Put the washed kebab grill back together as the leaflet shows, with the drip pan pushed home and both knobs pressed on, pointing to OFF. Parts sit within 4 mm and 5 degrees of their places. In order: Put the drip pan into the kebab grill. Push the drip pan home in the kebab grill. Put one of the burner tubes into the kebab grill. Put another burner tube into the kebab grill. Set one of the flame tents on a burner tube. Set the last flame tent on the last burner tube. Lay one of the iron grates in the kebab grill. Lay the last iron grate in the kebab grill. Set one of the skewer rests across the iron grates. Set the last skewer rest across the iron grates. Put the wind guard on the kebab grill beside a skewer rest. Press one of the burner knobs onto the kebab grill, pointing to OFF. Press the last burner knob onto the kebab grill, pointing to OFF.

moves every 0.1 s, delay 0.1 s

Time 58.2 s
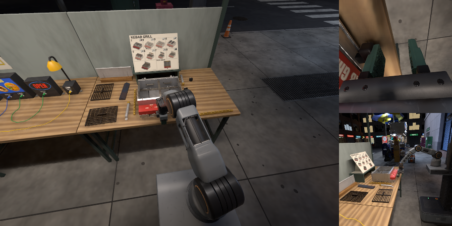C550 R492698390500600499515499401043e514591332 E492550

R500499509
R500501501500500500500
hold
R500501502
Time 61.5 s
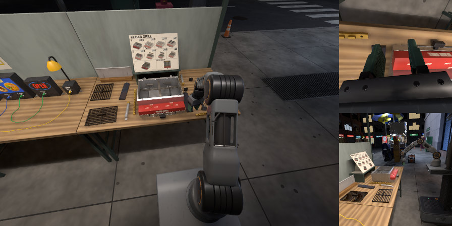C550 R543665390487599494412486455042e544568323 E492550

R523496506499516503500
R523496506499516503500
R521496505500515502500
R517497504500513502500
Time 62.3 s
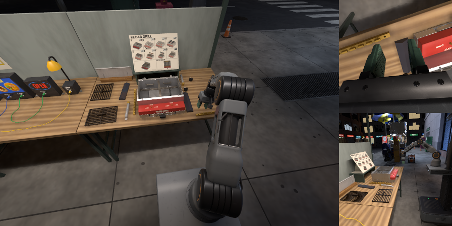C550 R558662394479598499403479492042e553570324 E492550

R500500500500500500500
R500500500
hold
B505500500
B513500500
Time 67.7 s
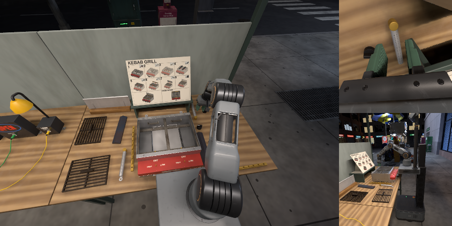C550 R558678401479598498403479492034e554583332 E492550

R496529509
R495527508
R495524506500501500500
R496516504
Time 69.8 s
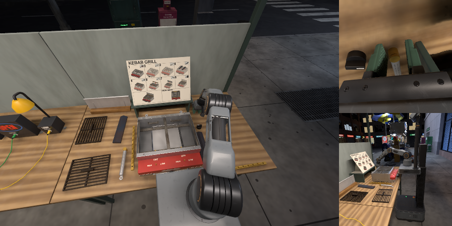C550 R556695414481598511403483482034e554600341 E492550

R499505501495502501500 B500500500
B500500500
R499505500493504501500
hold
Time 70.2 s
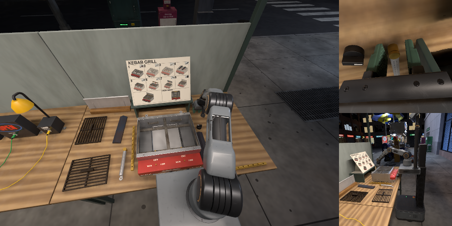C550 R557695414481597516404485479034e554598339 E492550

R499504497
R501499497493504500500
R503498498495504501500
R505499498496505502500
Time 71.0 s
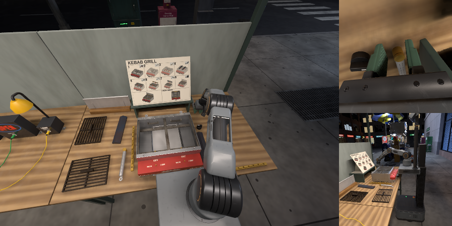C550 R559696411478597508403479489034e556600338 E492550

R501500505499502501500
R500500506
R499501506
R499501506
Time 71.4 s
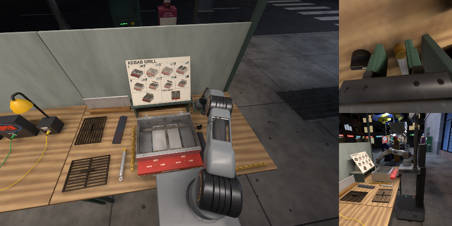C550 R559696414477597507403478492034e556603339 E492550

R498501505501500500500
R498500505
R498501506
R499501506
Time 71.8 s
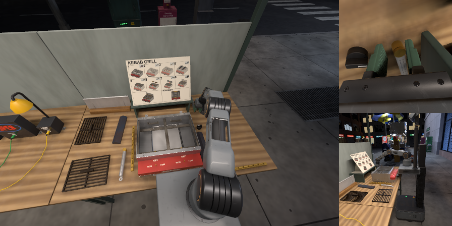C550 R558696416477597508403478492034e556606339 E492550

R499501506
R499500506501500500500
R499501506
R499500507
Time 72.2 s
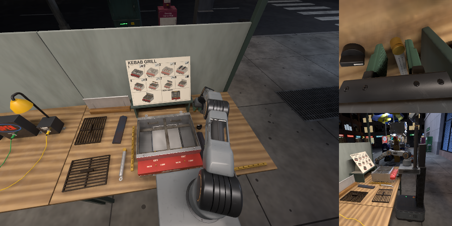C550 R558697418477597508403478492034e555610340 E492550

R499501506
R499501506
R499500506501500501500
R499500506
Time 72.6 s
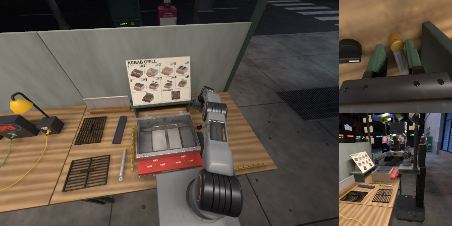C550 R557697421477597509403478492034e555614340 E492550

R499500506
R499501505
R499501505501500500500
hold
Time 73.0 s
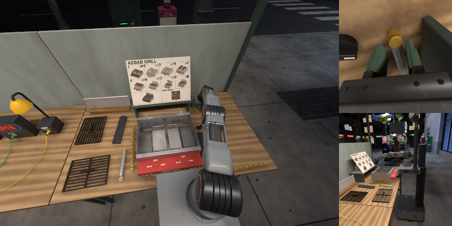C550 R557697423477597509403477491034e555620340 E492550

hold
hold
R499501501
R499503502501500499500
R498504502502499499500
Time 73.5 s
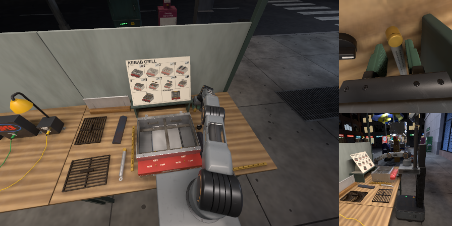C550 R557697424477597510403477491034e554621340 E492550

R498504502
R498504502502499500500
R498505503502499500500
R498504503502499499500
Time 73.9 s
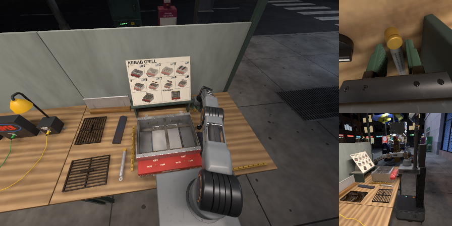C550 R556699425477597512403479489034e554622340 E492550

R499505502502498499500
R499504502
R500503501501500500500
hold
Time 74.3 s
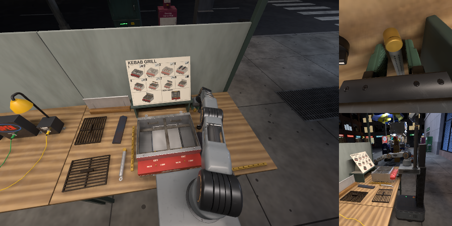C550 R555701426478596514403480487034e553624340 E492550

R500499500
hold
R500500500
R500501499
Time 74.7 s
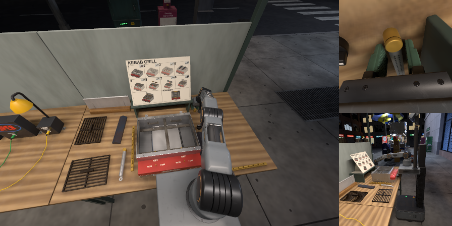C550 R555701426478596515403480487034e553624340 E492550

hold
R500501500
hold
hold
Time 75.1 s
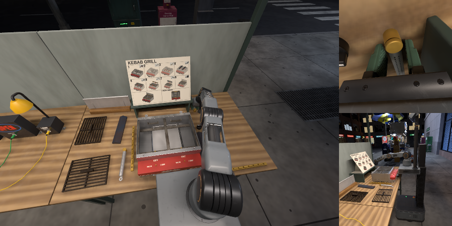C550 R555702426478596515403480487034e553623340 E492550

hold
R500500500500500500466
hold
hold
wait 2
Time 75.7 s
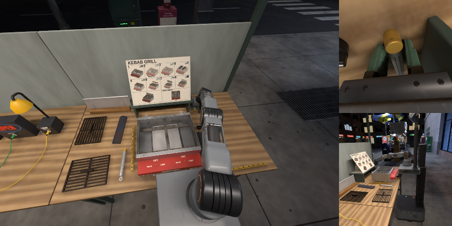C550 R555702426478596515403480487032e553624340 E492550

hold
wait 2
R500500500500500500515
R500500500500500500508
hold
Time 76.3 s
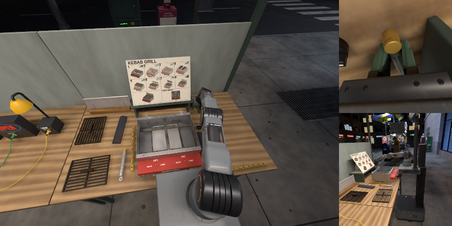C550 R555702426478596515403480487023e553624340 E492550

hold
hold
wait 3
R500500501
R500500502501499500500
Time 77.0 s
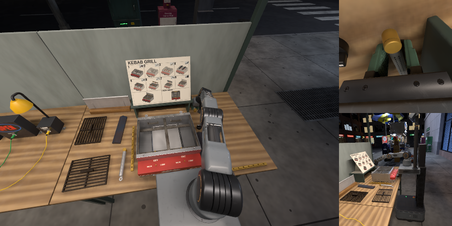C550 R555702426478596515403480487031e553624340 E492550

R499500503502498500500
R499499504503498500500
R499499504
R500499502501499501500
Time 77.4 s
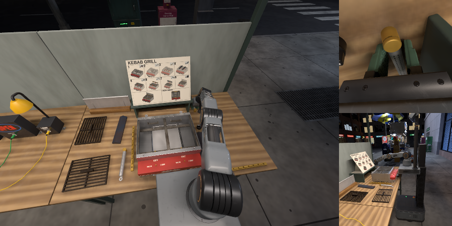C550 R555702427478596517403480484031e553625340 E492550

hold
hold
hold
R500500500500500500469
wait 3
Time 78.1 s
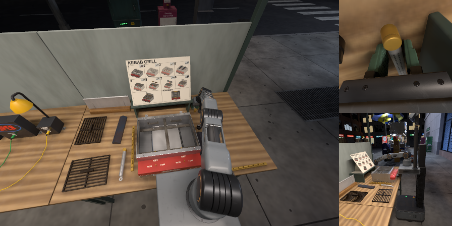C550 R555701428477596518404480483031e553625340 E492550

hold
hold
hold
hold
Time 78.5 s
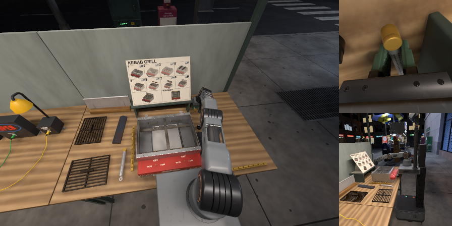C550 R555701428477596518404480483021e554625340 E492550

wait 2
R500496499
R502491497
R505483494
R508477489
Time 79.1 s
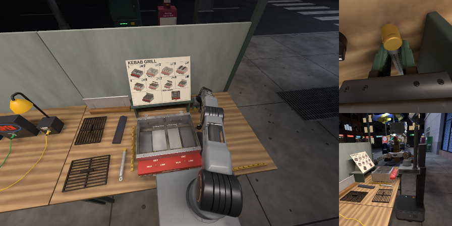C550 R555700427477596517404480483021e554622340 E492550

R510473482500501500500
R512473475
R513476471500501500500
R514478470
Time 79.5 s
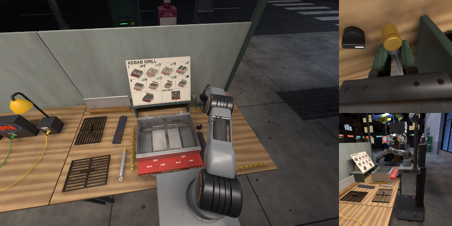C550 R560689418477596518403480485021e556601338 E492550

R513480469500501499500
R512480468
R509480468
R505479467499501500500
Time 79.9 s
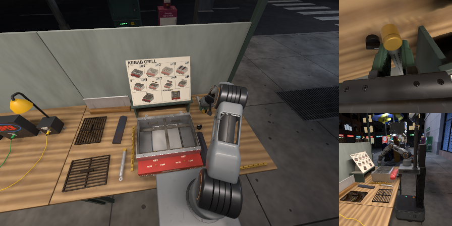C550 R565680405478596519403481486021e558583331 E492550

R500480467
R496482466
R493483465
R491484464
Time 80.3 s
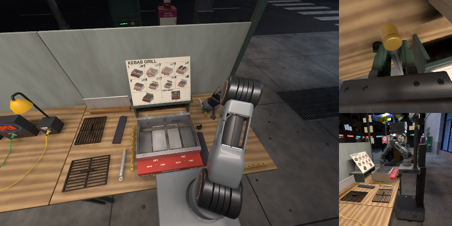C550 R565673392478596518403481487021e558569322 E492550

R490484465
R490484467
R487485469
R482486471
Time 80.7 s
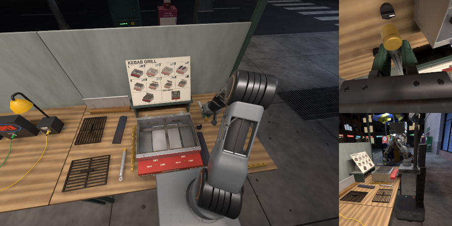C550 R561665375479596518403481487021e555558311 E492550

R476490474
R472493478
R467497482
R464499487
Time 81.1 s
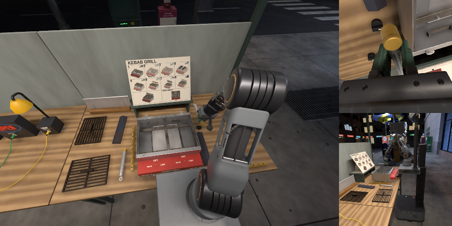C550 R550662365479596518403481487021e550550302 E492550

R462501489
R462502490
R463502490
R463502491
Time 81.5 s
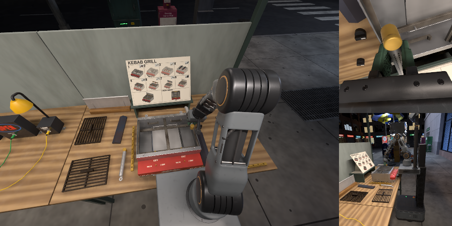C550 R536662360479596518403481487021e543548299 E492550

R466502491
R471501493
R479500495
R487499497
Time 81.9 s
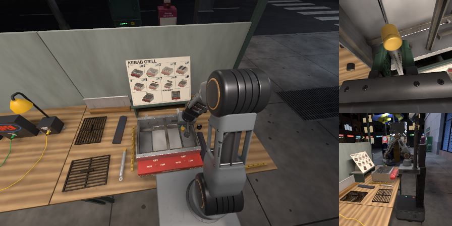C550 R522664357479596518403481487021e537547297 E492550

hold
R499499500
hold
hold
hold
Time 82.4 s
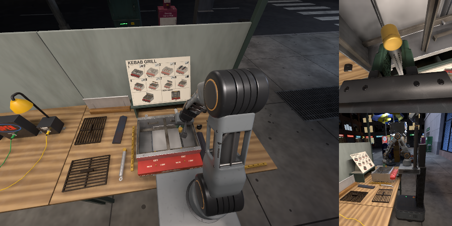C550 R518663356478596518403480487021e536547297 E492550

B496500500
B483500500
B467500500
B455500501
